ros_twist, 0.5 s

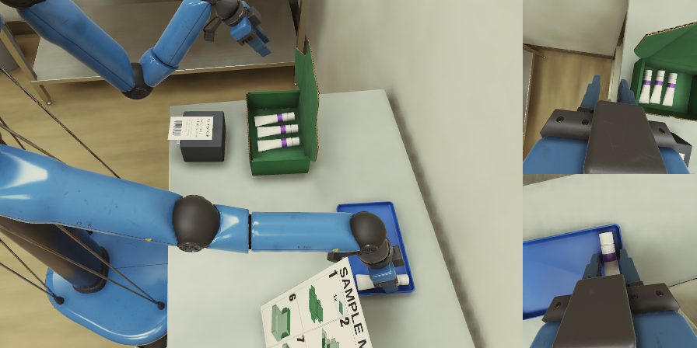R 795 -309 913, 40 -15 -90, -5 -99 14, 36. L 572 321 1044, 58 2 -82, -2 -100 -4, 34. Base. Camera 482 -560 1827, 5 51 -86, 100 -9 0

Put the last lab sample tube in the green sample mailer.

right_twist: {linear: {x: -0.001, y: 0.007, z: -0.015}, angular: {x: 0.00, y: 0.00, z: 0.00}}
right_gripper: {position: 0.036}
left_twist: {linear: {x: 0.000, y: 0.000, z: 0.000}, angular: {x: 0.00, y: 0.00, z: 0.00}}
left_gripper: {position: 0.034}
cmd_vel: {linear: {x: 0.000, y: 0.000}, angular: {z: 0.000}}
